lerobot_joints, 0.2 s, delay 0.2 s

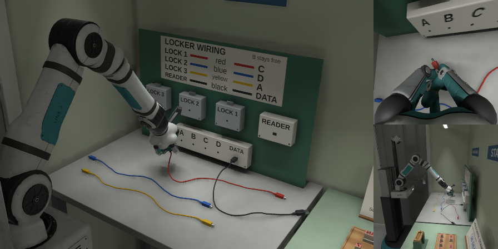R joints -2 32 108 94 8 63, 733 61 83, 64 16 -75, -65 -42 -64, 15, tips 0 19 122, -21 7 81, 11 8 142, -11 8 142, 11 13 101. Torso joints 613. Base. Camera -394 -711 788, 77 48 -41, 53 -85 1
{"j1.pos": -2.2, "j2.pos": 32.2, "j3.pos": 107.7, "j4.pos": 93.6, "j5.pos": 7.8, "j6.pos": 62.9, "grip.pos": 9, "thumb_x.pos": 0.0, "thumb_y.pos": 19.0, "thumb_z.pos": 122.0, "index_x.pos": -21.3, "index_y.pos": 6.6, "index_z.pos": 81.4, "middle_x.pos": 11.3, "middle_y.pos": 7.7, "middle_z.pos": 141.9, "ring_x.pos": -11.2, "ring_y.pos": 8.0, "ring_z.pos": 142.0, "little_x.pos": 11.4, "little_y.pos": 12.9, "little_z.pos": 100.7, "t1.pos": 612.7, "forward.pos": 0.0, "left.pos": 0.0, "turn_left.pos": 0.0}

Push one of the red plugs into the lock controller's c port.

{"j1.pos": -5.2, "j2.pos": 34.1, "j3.pos": 104.7, "j4.pos": 99.2, "j5.pos": -14.1, "j6.pos": 69.6, "grip.pos": 0, "thumb_x.pos": 0.0, "thumb_y.pos": 27.0, "thumb_z.pos": 108.6, "index_x.pos": -19.6, "index_y.pos": 6.4, "index_z.pos": 91.8, "middle_x.pos": -2.3, "middle_y.pos": 4.8, "middle_z.pos": 135.9, "ring_x.pos": 2.6, "ring_y.pos": 4.6, "ring_z.pos": 135.4, "little_x.pos": 17.8, "little_y.pos": 9.5, "little_z.pos": 94.0, "t1.pos": 612.6, "forward.pos": 0.0, "left.pos": 0.0, "turn_left.pos": 0.0}
